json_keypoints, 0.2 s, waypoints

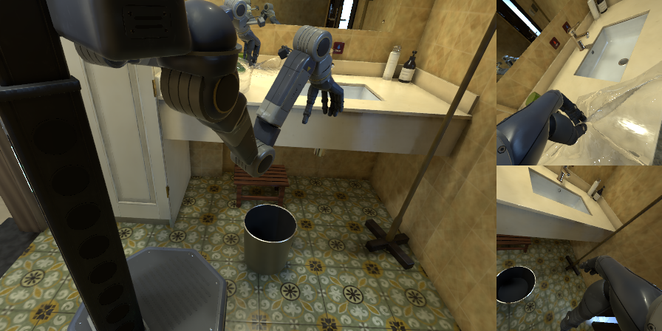R 513 -185 879, 0 0 -100, 100 0 0, 96, tips 15 -12 123, 21 106 124, 4 106 125, -13 107 122, -28 104 102. L 706 290 918, 0 0 -100, -98 -19 0, 0, tips 16 -39 123, 22 -53 126, 4 -54 124, -13 -48 121, -28 -49 109. Camera -177 -577 1174, 61 58 -54, 72 -69 6
{"right": {"points": [513.7, -184.9, 998.5, 455.5, -185.2, 878.6, 571.5, -185.1, 878.4], "thumb": [15.0, -12.0, 123.1], "index": [21.1, 105.6, 124.2], "middle": [4.0, 106.2, 125.3], "ring": [-12.5, 106.7, 121.6], "little": [-28.2, 104.3, 102.2]}, "left": {"points": [706.9, 289.7, 1038.0, 696.6, 287.8, 918.0, 716.2, 291.7, 917.9], "thumb": [15.7, -38.7, 123.4], "index": [21.7, -53.1, 126.5], "middle": [4.4, -53.6, 124.4], "ring": [-13.1, -48.0, 121.4], "little": [-27.8, -48.9, 109.4]}}

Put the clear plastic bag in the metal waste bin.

{"right": {"points": [513.4, -184.7, 998.2, 455.3, -184.9, 878.2, 571.3, -184.8, 878.1]}, "left": {"points": [702.3, 279.1, 1038.0, 693.1, 277.4, 917.9, 712.7, 281.3, 918.0], "thumb": [17.6, -57.9, 115.8], "index": [19.7, -37.8, 120.4], "middle": [4.5, -49.3, 123.2], "ring": [-12.9, -47.2, 121.1], "little": [-27.9, -49.4, 109.4]}}
